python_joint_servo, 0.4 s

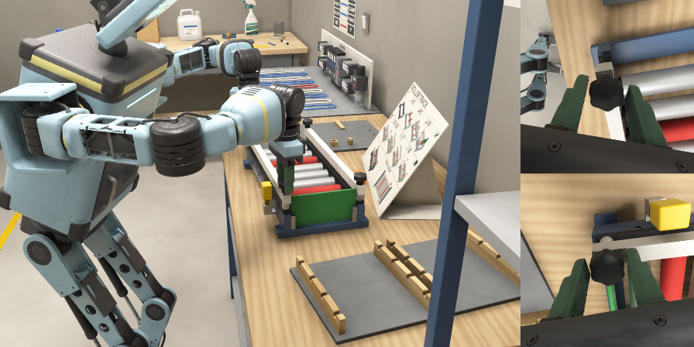R joints 114 19 -88 84 -89 93 -145, 531 -65 144, 0 0 -100, -51 86 0, 39. L joints 107 80 -78 134 94 -96 145, 343 344 145, 0 0 -100, 100 2 0, 39. Torso joints 447. Base. Camera 735 -1192 682, -21 89 -41, 98 22 -2
right.servo_j([1.982, 0.328, -1.528, 1.464, -1.546, 1.624, -2.538])
right.gripper.move(0.039)
left.servo_j([1.863, 1.388, -1.366, 2.332, 1.640, -1.668, 2.538])
left.gripper.move(0.039)
torso.move(0.447)
base.move(0.000, 0.000, 0.000)

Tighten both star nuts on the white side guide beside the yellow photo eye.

right.servo_j([1.979, 0.329, -1.523, 1.464, -1.549, 1.627, -2.796])
left.servo_j([1.850, 1.388, -1.353, 2.332, 1.640, -1.670, 2.799])
